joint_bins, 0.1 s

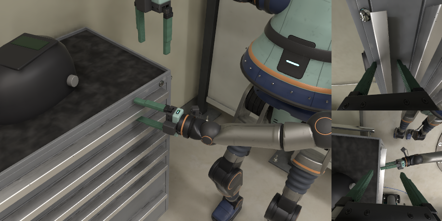R joints 93 60 -65 111 -78 115 -127, 379 -285 1130, 0 0 -100, 0 100 0, 80. L joints 48 -11 -94 52 -129 -20 -89, 427 -308 915, 30 -95 1, 1 0 -100, 59. Torso joints 389. Camera 878 215 1518, -55 -51 -66, -68 74 1

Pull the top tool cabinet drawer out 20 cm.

128 128 128 128 128 128 128 255 128 128 128 127 128 127 128 188 128
